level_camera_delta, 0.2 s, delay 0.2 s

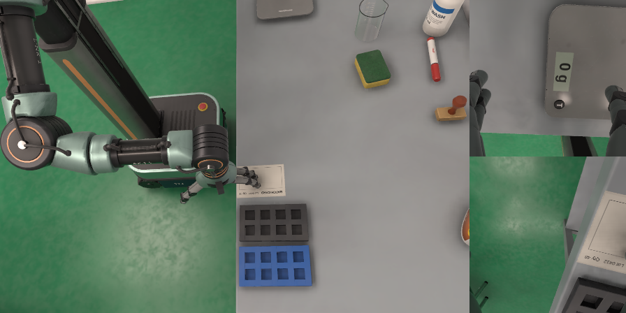R -159 819 278, -10 99 -3, 96 11 26, 126, tips 0 -91 134, 12 91 136, -12 91 136. L 26 765 1037, 0 100 0, 0 0 -100, 126, tips 0 75 145, 12 -74 147, -12 -74 147. Camera 1682, -14 90 41, 99 15 0

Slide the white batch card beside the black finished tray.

R509455485500500501500t500500500i500499501m500498501 L500500499
